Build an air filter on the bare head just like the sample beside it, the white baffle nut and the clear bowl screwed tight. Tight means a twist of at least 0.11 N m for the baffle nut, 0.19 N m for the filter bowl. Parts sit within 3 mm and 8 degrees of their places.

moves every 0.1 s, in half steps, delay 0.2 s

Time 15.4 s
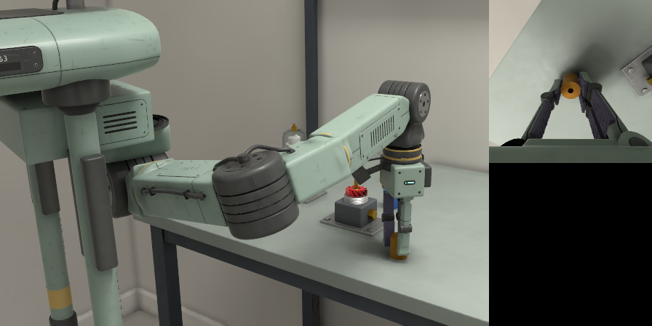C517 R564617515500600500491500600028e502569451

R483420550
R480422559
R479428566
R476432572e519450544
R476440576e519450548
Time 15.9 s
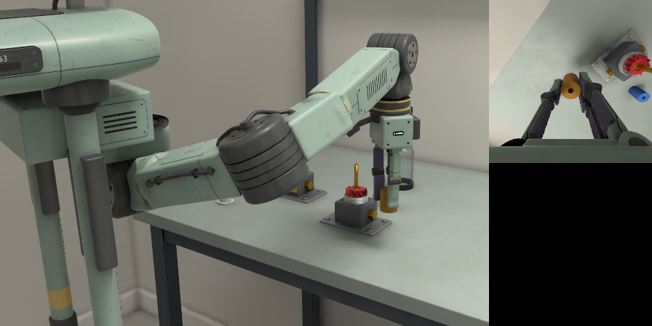C517 R560597526500600500491500600028e506559457

R473446579
R473464579
R474482577
R484506553
R492518529
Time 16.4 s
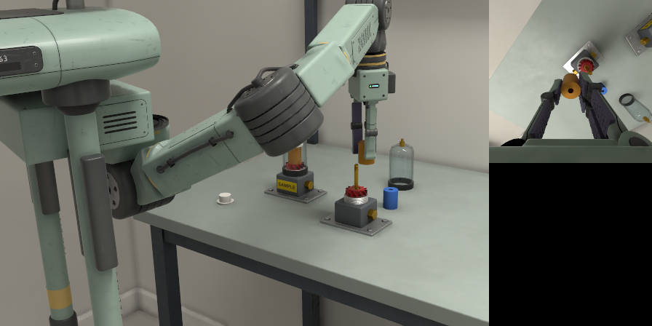C517 R554582546500600500491500600028e512547471

R495514510
R499506503
R500500500
hold
hold
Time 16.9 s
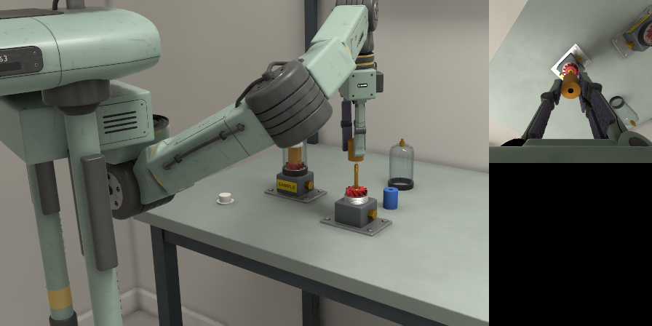C517 R551585554500600500491500600028e515546475

R499504498
R499510498
R502514499
R500518500
R500524500
R500530500
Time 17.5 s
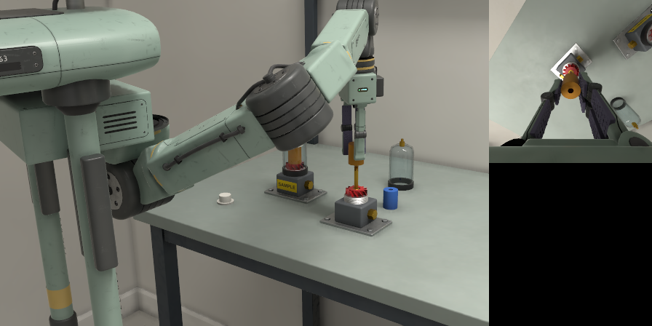C517 R551588554500600500491500600028e515548474

R500538500
R500542500e501512491
R500538500
R500528500
R500514500
